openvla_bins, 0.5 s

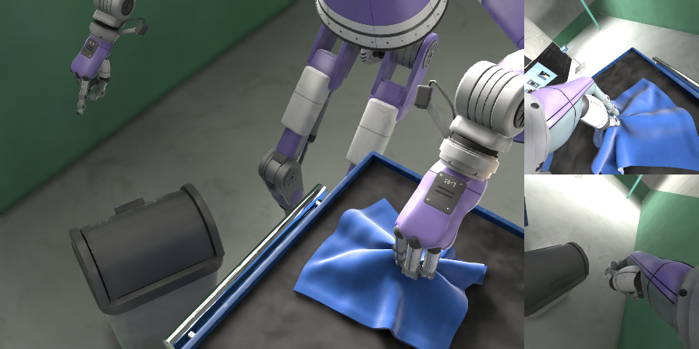R -378 -183 1513, -1 68 74, -62 57 -54, 0, tips 40 82 89, 21 110 122, 5 38 67, -9 36 61. L 183 104 808, -1 68 73, 59 -59 55, 1, tips 16 -36 126, 22 -52 126, 3 -51 126, -12 -47 122. Camera 1686, 1 -68 -74

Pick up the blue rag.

128 128 128 128 128 128 0 128 128 128 128 128 128 128 128 128 128 128 128 92 55 83 129 130 137 0 128 127 127 128 130 127 128 128 127 128 128 128
